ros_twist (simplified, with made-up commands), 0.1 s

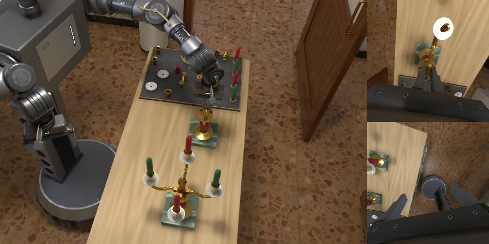R 360 -359 1240, 0 0 -100, -72 -70 0, 110. L 679 150 1058, 0 0 -100, -97 -26 0, 13. Base. Camera 950 -783 2200, -23 57 -79, 91 41 4

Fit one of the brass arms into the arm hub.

right_twist: {linear: {x: 0.000, y: 0.000, z: 0.000}, angular: {x: 0.00, y: 0.00, z: 0.00}}
right_gripper: {position: 0.110}
left_twist: {linear: {x: -0.001, y: 0.002, z: -0.065}, angular: {x: 0.00, y: 0.00, z: 0.00}}
left_gripper: {position: 0.000}
cmd_vel: {linear: {x: 0.000, y: 0.000}, angular: {z: 0.00}}
